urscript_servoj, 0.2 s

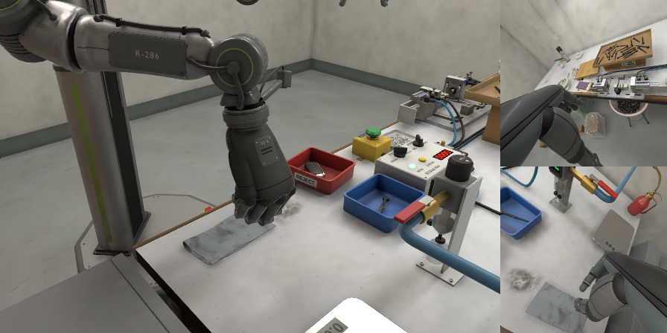R joints -2 49 85 43 -77 42, 424 -629 96, -32 32 -89, 63 -63 -46, 5, tips 18 39 148, 19 72 150, 7 52 88, -11 48 78, -25 46 71. L joints 33 13 97 10 -91 10, 729 265 303, 0 0 -100, -100 0 0, 114, tips 18 13 147, 25 -124 148, 5 -124 149, -15 -125 145, -33 -123 122. Torso joints 910. Camera 469 -1178 487, -7 87 -49, 100 8 -1
servoj([-0.0378, 0.8529, 1.4800, 0.7424, -1.3450, 0.7266]) # right
rq_move(243) # right
set_thumb([0.018, 0.039, 0.148]) # right
set_index([0.019, 0.072, 0.150]) # right
set_middle([0.007, 0.052, 0.088]) # right
set_ring([-0.011, 0.048, 0.078]) # right
set_little([-0.025, 0.046, 0.071]) # right
servoj([0.5720, 0.2298, 1.6905, 0.1678, -1.5940, 0.1812]) # left
rq_move(0) # left
set_thumb([0.018, 0.013, 0.147]) # left
set_index([0.025, -0.124, 0.148]) # left
set_middle([0.005, -0.124, 0.149]) # left
set_ring([-0.015, -0.125, 0.145]) # left
set_little([-0.033, -0.123, 0.122]) # left
set_torso([0.910])

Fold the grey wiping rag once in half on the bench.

servoj([-0.0498, 0.8670, 1.5130, 0.7458, -1.3497, 0.7481]) # right
rq_move(237) # right
set_thumb([0.018, 0.036, 0.148]) # right
set_index([0.019, 0.075, 0.149]) # right
servoj([0.5712, 0.2301, 1.6909, 0.1681, -1.5938, 0.1814]) # left
